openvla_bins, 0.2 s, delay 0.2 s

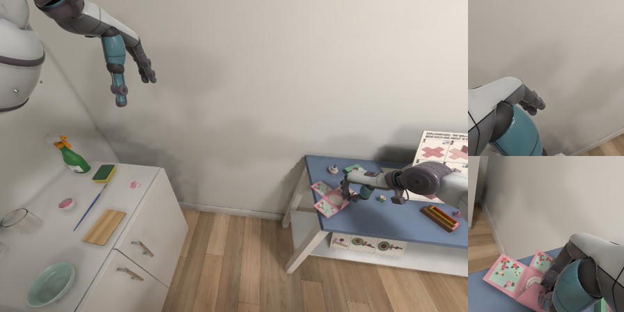R 464 165 695, 2 74 67, -49 -58 65, 0, tips 21 48 152, 29 64 154, 6 66 154. L -246 -175 434, 0 73 69, -9 68 -72, 119, tips 21 14 152, 30 -130 154, 6 -130 154. Base. Camera 666, 0 -72 -69

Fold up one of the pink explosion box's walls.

123 130 126 127 158 157 0 128 128 128 128 128 128 128 128 128 128 128 128 128 128 128 255 128 128 128 128 128 128 128 128 128 128 128 128
